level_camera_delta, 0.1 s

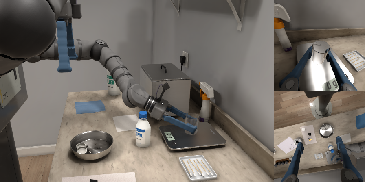R -191 164 668, 0 100 0, -11 0 99, 124. L 211 457 834, 89 38 -26, -28 0 -96, 46. Camera 511, 0 36 93, 100 0 0

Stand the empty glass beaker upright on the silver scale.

R500500500 L500502500500500500491
